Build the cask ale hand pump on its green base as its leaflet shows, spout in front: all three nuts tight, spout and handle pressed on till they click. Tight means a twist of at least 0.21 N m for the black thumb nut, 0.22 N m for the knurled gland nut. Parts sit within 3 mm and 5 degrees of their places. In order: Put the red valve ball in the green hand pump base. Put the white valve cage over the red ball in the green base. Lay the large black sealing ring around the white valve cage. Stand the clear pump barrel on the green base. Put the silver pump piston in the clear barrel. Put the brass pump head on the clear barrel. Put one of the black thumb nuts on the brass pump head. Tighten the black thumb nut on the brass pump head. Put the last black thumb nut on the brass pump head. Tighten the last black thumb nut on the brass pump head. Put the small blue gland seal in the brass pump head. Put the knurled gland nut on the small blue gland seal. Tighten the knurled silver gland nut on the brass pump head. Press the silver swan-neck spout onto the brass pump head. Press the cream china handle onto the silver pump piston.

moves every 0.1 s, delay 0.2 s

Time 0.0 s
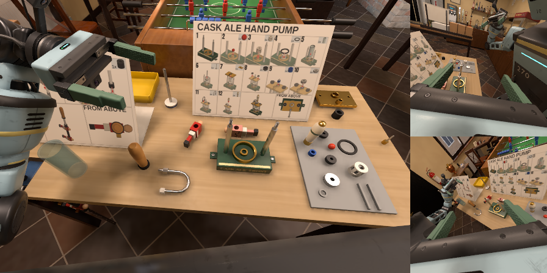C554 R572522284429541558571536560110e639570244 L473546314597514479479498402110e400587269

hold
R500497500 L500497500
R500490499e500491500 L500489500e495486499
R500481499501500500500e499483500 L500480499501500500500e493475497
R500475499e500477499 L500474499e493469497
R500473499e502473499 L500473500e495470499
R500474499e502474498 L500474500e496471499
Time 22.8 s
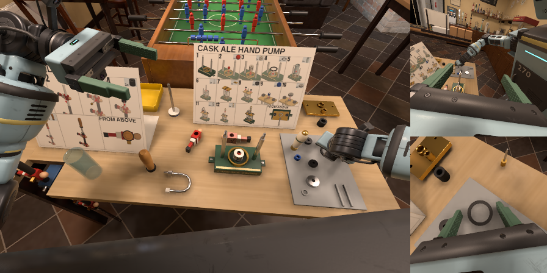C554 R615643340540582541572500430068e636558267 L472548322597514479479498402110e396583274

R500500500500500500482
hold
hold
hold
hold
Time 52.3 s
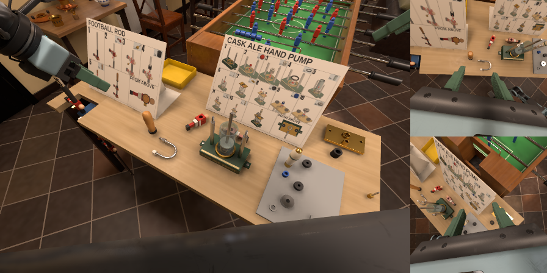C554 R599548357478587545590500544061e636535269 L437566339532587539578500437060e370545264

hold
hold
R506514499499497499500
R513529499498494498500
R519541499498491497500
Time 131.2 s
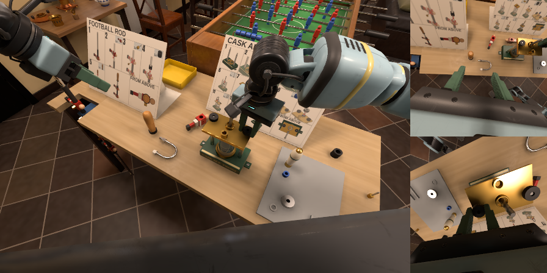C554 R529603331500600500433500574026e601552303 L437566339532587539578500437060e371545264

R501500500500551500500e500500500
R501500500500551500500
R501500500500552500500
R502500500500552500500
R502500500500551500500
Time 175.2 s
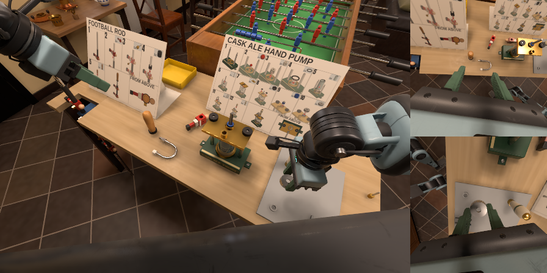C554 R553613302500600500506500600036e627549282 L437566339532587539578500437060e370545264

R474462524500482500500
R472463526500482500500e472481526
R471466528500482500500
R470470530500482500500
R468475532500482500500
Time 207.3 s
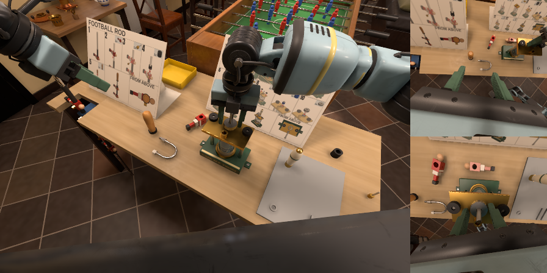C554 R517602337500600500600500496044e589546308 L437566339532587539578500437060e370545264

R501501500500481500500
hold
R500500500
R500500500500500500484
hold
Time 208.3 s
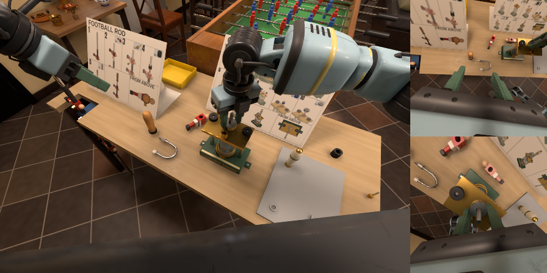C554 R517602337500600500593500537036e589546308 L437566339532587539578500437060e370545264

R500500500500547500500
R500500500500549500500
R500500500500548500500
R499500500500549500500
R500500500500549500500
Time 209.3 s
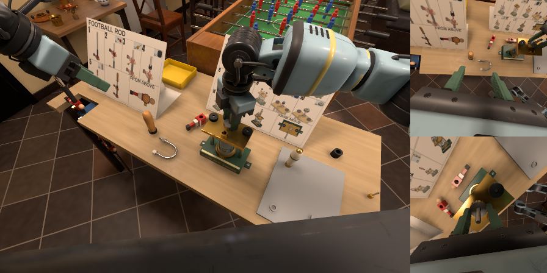C554 R517602337500600500517500402036e589547308 L437566339532587539578500437060e371545264

hold
hold
R500500499500500500514
R500500499500500500508
hold
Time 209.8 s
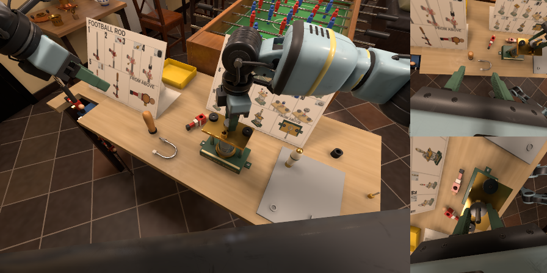C554 R517602337500600500513500401048e589547308 L437566339532587539578500437060e370545264

hold
R500500501500496500500
R500500501500479500500
R500499500500461500500
R500499500500453500500
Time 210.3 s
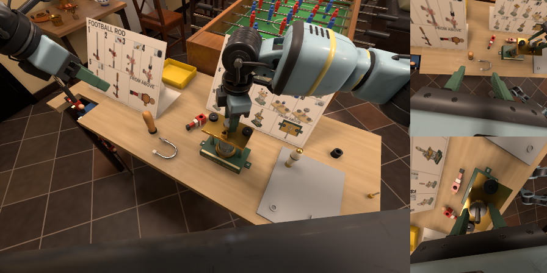C554 R517602337500600500526500403044e589547308 L437566339532587539578500437060e370545264

R500500500500451500500
R500500500500451500500
R500500500500451500500
R500500500500451500500e501495500
R500500500500451500500
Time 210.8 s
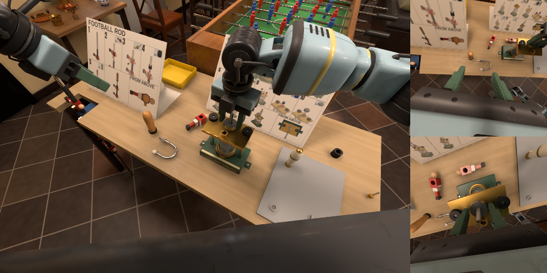C554 R517602337500600500595500469044e589547308 L437566339532587539578500437060e370545264

R500500500500451500500
R500501500500455500500
R500501500500472500500
R500500500500490500500
hold
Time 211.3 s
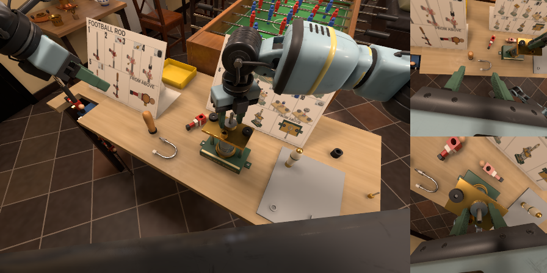C554 R517602337500600500593500538044e589546308 L437566339532587539578500437060e370545264

hold
R500500500500500500484
hold
hold
hold
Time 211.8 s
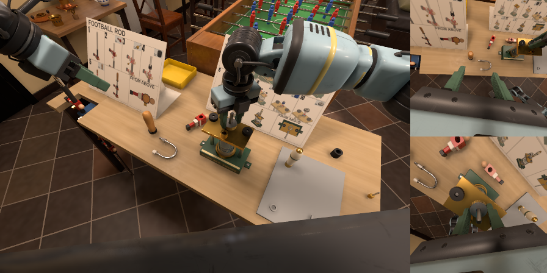C554 R517602337501600500592499539037e589546308 L437566339532587539578500437060e370545264

R499500499500503501500
R499500499500519501500
R499500499499537501500
R499500499499545501500
R499500499500546501500e500499500
R499500499500547501500
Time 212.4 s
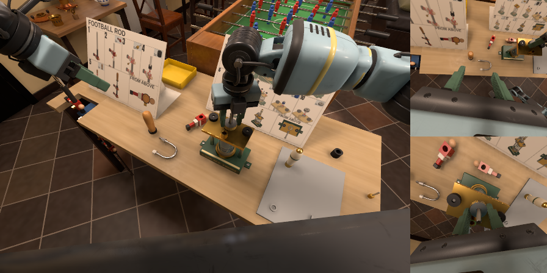C554 R517602337501600500599499488037e589547308 L437566338532587539578500437060e370545264

R499500499500548501500
R499500500500547500500
R500500500500546500500
R500500500500548500500
R501500501499546500500
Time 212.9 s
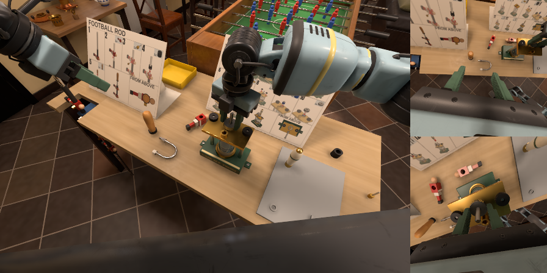C554 R517602337500600500564501423038e589547308 L437566339532587539578500437060e371545264

R501500500500533500500
R501500500500520500500
R501500500500512500500
R501500500500508500500
hold
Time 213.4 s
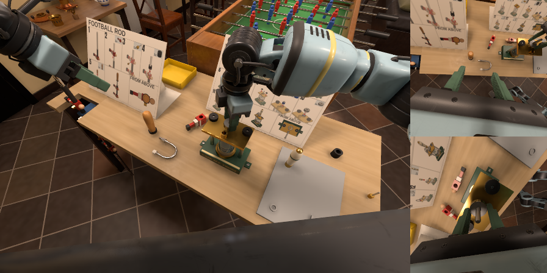C554 R517602337500600500518500402037e589548308 L437566339532587539578500437060e370545264

hold
R500500499499502499514
R500500499499502499507
R500500500500501500500
hold
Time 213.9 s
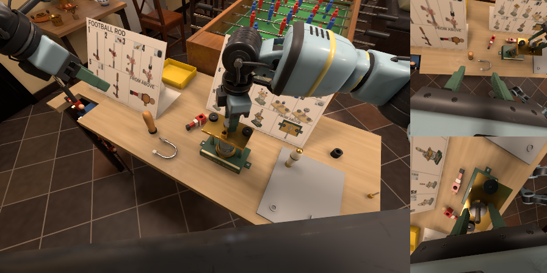C554 R517602337500600500513500401044e588548308 L437566339532587539578500437060e370545264

R500498500 L501501500500501501500
R500489500e499491501 L503508502501504504500
R500479501 L506515504502507508500
R500473501 L509521505502510511500
R500474500500499500500 L510525506502512513500
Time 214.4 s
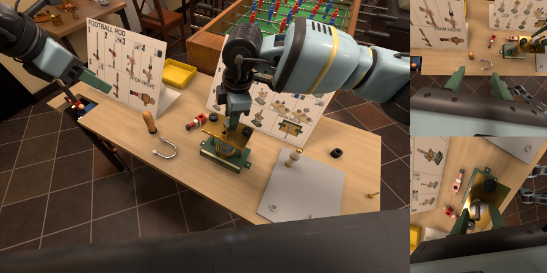C554 R517598338500600500513500401044e589545308 L439569339529588538574505433060e372545266

R503477500502494500500 L512527506501513513500
R508484500504489499500 L512526506501513513500
R515489500505486498500 L512525506501513513500
R521494499506484498500 L511525506501513513495
R524499497506483498500 L510525506500513513500
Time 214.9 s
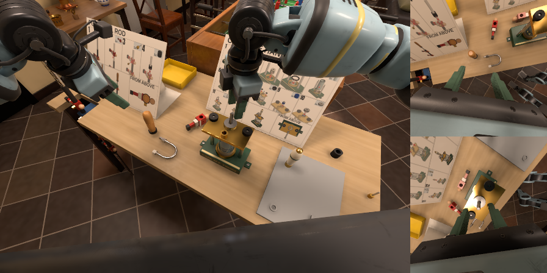C554 R521587338501600505527505404044e592540307 L445583343515592535552523418060e379548274

R526503497506483497504 L510525506500513513492
R528507496506483496500 L510525506499514513500
R530509495506484496500 L509525506499514513496
R531511494506484496500 L508525506498513513500
R532512493505483495504 L508526505498513513496
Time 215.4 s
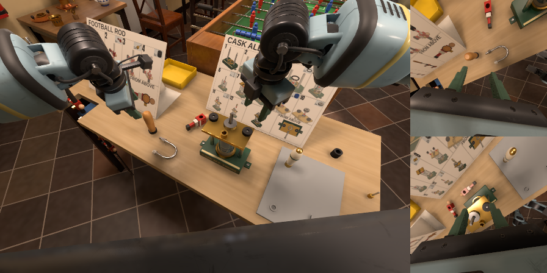C554 R535589336503598518556513418048e606541301 L450597346501595532523531408047e388551282

R531514493505483495500e528501479 L508526506498514513500
R530515493506484495503 L507525506497514512500
R530515493506484494500 L506525506496514512500
R531515493505485494500 L506525506496513512500
R531516494505485494500 L505525506496513512500
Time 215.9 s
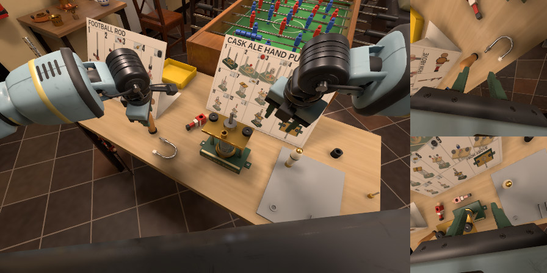C554 R552596332505595529580514441055e622543289 L454611349486595528491527404043e399554288

R529518494505484493500 L504525507495514512503
R527518494505484493500 L502525507495514512500
R525517495505485493504 L500524507495513511495
R522518496505485492500 L499524506494513511500
R518519497505487492497 L498523504494512510500
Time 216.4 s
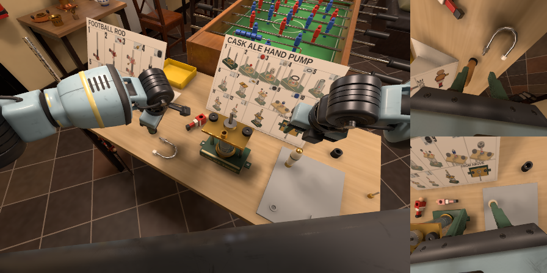C554 R568606329507591540595507468059e633546274 L455625353472593525462513408041e412557293

R511519499504491495500 L499522502496509508500
R504517500502495497500 L499519501498505505500
R501511500 L500511500499502502500
L500504500
L500500500
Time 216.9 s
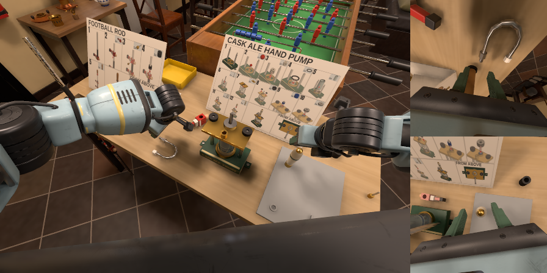C554 R573615328508588546599500483056e636549270 L455635354463590523449501414041e419561294

hold
L500501500
L503506498
L507512494500499500500
R500501500 L511517492
L511519492
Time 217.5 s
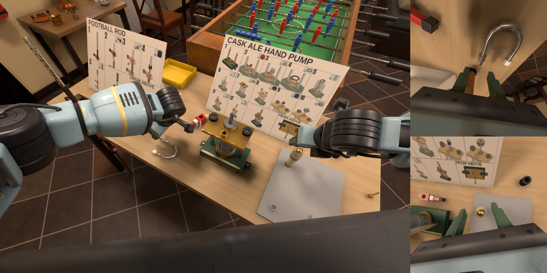C554 R573615328508588546599500483056e636549270 L456638353463590522449501414041e420563294

L510516493
L507511496
L504506498
hold
hold
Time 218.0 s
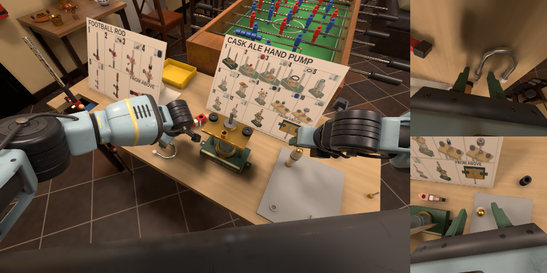C554 R573615328508588546599500483056e636549270 L461645350463590522450501414041e424567294

L500499500500500499485
hold
L500500500
hold
L500500500500500500483
L500500500
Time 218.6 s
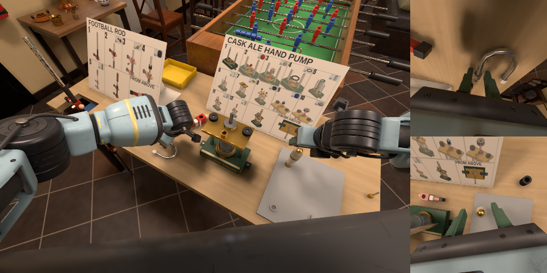C554 R573615328508588546599500483056e636549270 L461645350464591522450501414026e424567294

hold
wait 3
L500493500
L498486500499500499500
L493485498497500495500
L487490496494500491500
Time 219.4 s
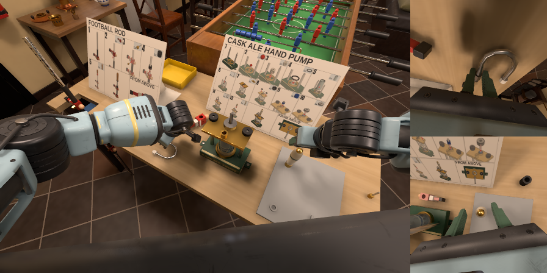C554 R573615328508588546599500483056e636549270 L460642350465591522450501414016e423565294

L481491494493500487500
L478487493491500485500
L478482492490500484500
L483477492490500484500
L492471493490500484500
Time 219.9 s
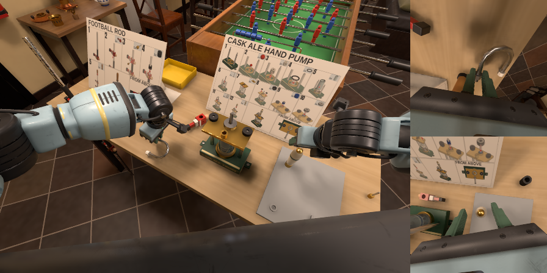C554 R573615328508588546599500483056e636549270 L451635347487599509450501414016e405562289

L502466493490500484500
L513465494490500484500
L521466496490500484500
L528468496490500484500
L533469496491500484500
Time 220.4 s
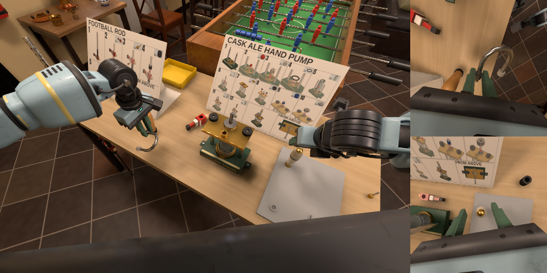C554 R573615328508588546599500483056e636549270 L452619344514599493450501413016e398558287

L536471496491500484500
L538472495490500484500
L541473494490500484500
L543474494490500484500
L544475493491500484500
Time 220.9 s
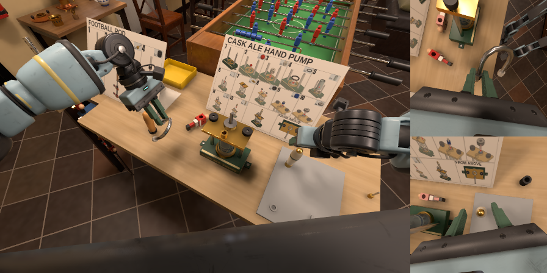C554 R573615328508588546599500483056e636549270 L471603341542587476450501413016e406558291

L544476492491500484500e519503506
Re500496501 L544476490491500484500
L544477489490499484500
L543481486490499484500
L541487484491500484500
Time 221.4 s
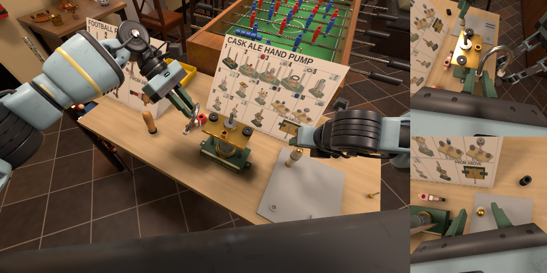C554 R573615328508588546599500483056e636548270 L495589337565566463450500413016e417560294

L533495484493500486500
L523505486494500489500
L512515490495500492500
L505519495496500494500
L501514498498500496500
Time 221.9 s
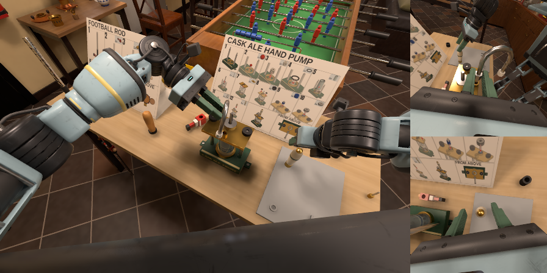C554 R573615328508588546599500483056e636548270 L512587329579542455451500413016e423571292

hold
hold
hold
hold
R499500501500499500500 L499500500 B500501498
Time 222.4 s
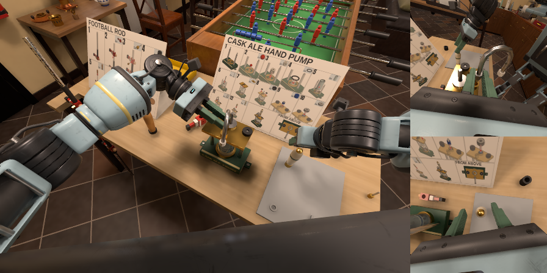C554 R573615328508588546599500483056e636548270 L513591329581537454451500413016e424574291

R497500502 L497500500500499500500 B501501496
R495499503500498500500 L495500500500498500500 B501502493
R493500504500498500500 L493500500500498500500 B501503490
R492500505500498500500 L492500499500498500500 B502503486
R490500506500497500500 L490500499500497500500 B503504484
R489500507500496500500 L490500500499496500500 B503504482
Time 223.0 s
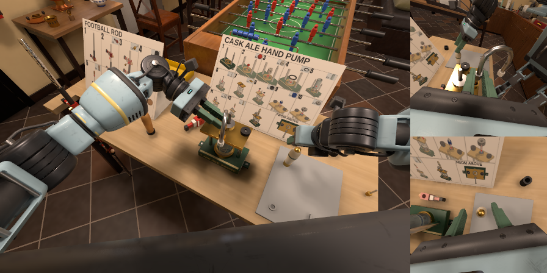C554 R570615330507588546599500486056e634548272 L511591328582537456453500412016e420575290

R488500507500496500500 L488500499499496500500 B502505481
R488500507500496500500 L487500498500496500500 B502505479
R486499506500495500500 L487499498500496500500 B503505478
R486500507500495500500 L487499498500496500500 B504505477
R486500508500496500500 L487500498500495500500 B503505477
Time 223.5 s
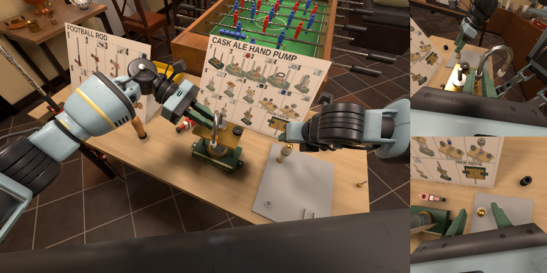C554 R564615334503588547600500493056e631549277 L505591328585537462459500409016e412576287

R486500507500496500500 L487500497500495500500 B503505478
R486500505500496500500 L488500497500496499500 B503505479
R487500505500496500500 L489500497500496500500 B503505479
R488500506500496500500 L489500498500496500500 B502505481
R489500505500496500500 L490499498500497500500 B502504483
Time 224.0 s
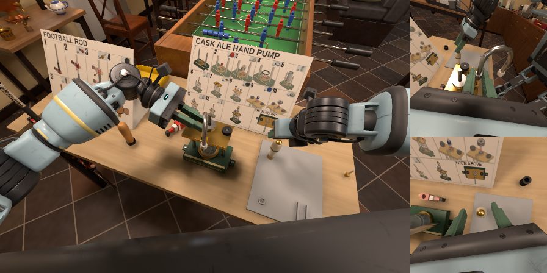C554 R556615337500588547600500501056e626550283 L498591326588537470467500406016e403578282

R490500503500497501500e495497506 L492500497500498500500 B502504486
R493500502500498501500 L494500498500498500500 B502503488
R495500502500498500500 L495500499 B501502491
R496500502 L496500499500499500500 B501501493
R498500501 L499500499500499500500
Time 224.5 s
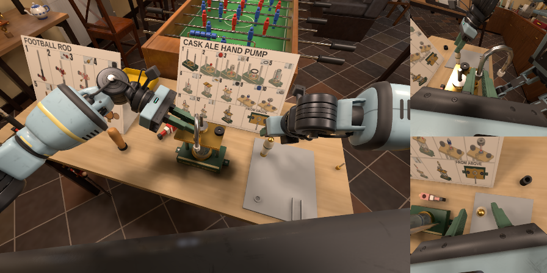C554 R551615339497588547600500507056e624549286 L493592325589537474472500404016e398579278

L500500500
hold
hold
L500500500500505500500
L500500500500511500500
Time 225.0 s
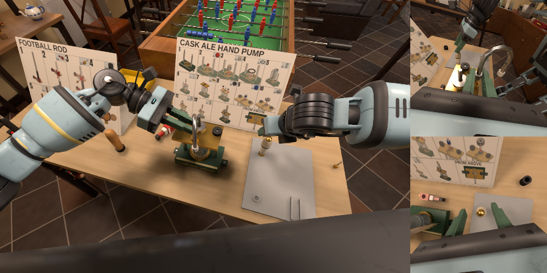C554 R550615339496588547600500508056e623550287 L493591325589537475473500404016e397579278

L500500499499515499500
L500501499499517499500
L500501499500518500500
L500500500500516500500
L500500500500510500500
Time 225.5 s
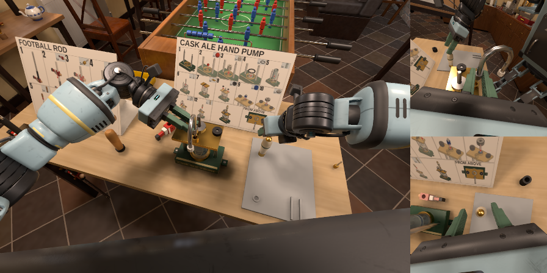C554 R551615339496588546600500508056e623550287 L492592325580536452448500414016e409576285

hold
hold
hold
L499503500
L499506500500499500500
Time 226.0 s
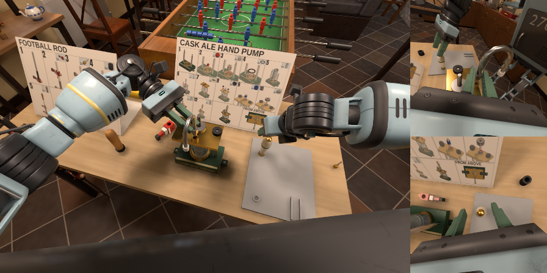C554 R551615339496588547600500508056e623550287 L492592325575536445441500419016e413574288

L499510500
L499512500499499499500
L500513500
L499512499
L499508499
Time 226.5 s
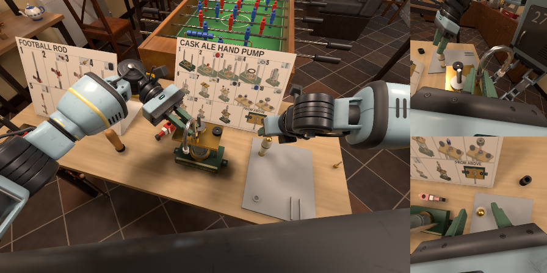C554 R550615339496588547600500508056e623550287 L492596325576535446442500418016e413577287

L499507500500500501500
hold
hold
hold
L499504499
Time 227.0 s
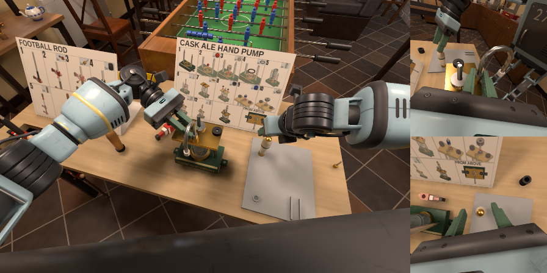C554 R551615339496588547600500508056e623550287 L492598325577534446442501418016e414577287

L499503499
L499501499
L500500499
hold
hold
L500501499
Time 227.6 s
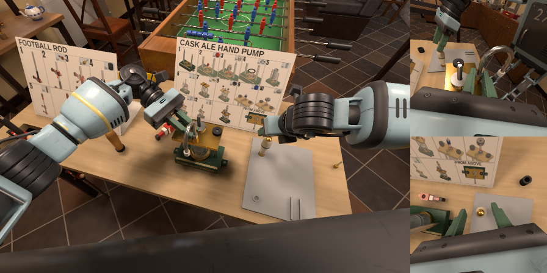C554 R550615339496588546600500508056e623550287 L492598325576535446442500418016e413577287

L500503499
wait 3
L500501500500500501508
hold
L500501500500500500515
L500501500500500500513
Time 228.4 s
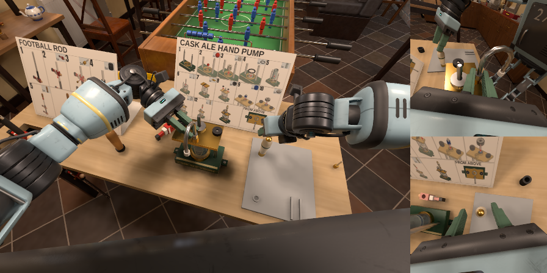C554 R551615339496588546600500508056e623550287 L492598325576535446442500418016e413577287

hold
hold
hold
hold
R500506501 L491496506
R500513501 L482492512
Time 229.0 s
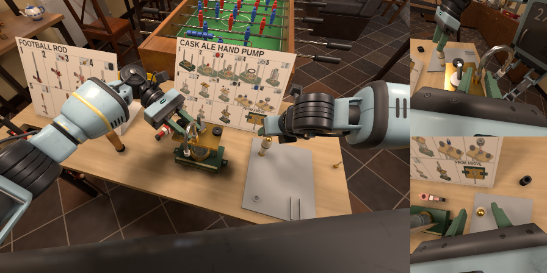C554 R551615339496588547600500508056e623550287 L492598325576535446442500418029e414577287

R500518501 L480491514500499502500
R500520501 L482492511500498504500
R500519500 L481491506501495508500
R500517500 L478490502501492512500
R500513500 L474492499501490514500
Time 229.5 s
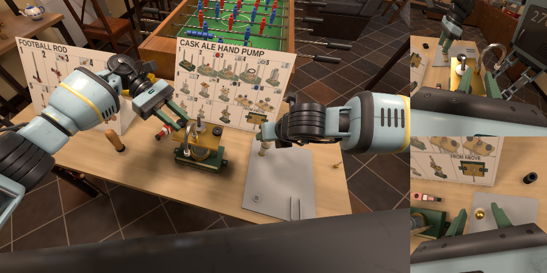C554 R550625340496589546600500508056e622554287 L481593330576542450447496415029e409572287

R500510499500499500483 L472495498500490514507
L471499497500489514500
R500501500500500500469 L470501496501488513522
L470503496502488512500
R500500500 L469504497501487512524e471487482
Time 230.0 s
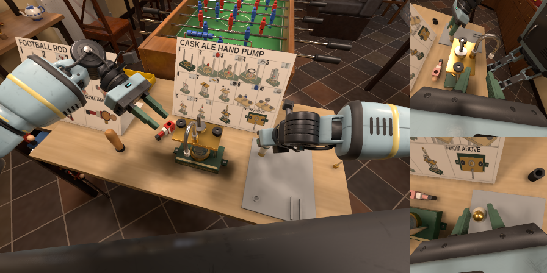C554 R550628340496588546600500508031e621556287 L467592329572560465466486407050e392566280

L469505497501486512500
L470507496502486511524
L470508496503486510500
L470507496503486509512
L470506496503485509500
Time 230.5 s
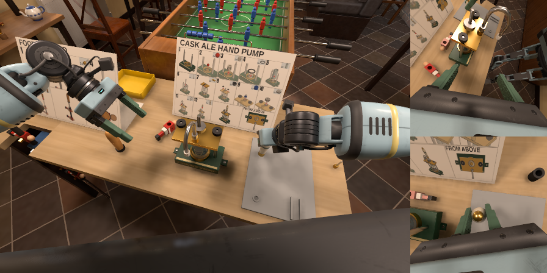C554 R551628340496588546600500508030e621556287 L451595327564576485494485401094e377561269

L470507496503484508500
L471507497503484507500
L472507497503484507500
L473506497504484506500
L475505496505485505500
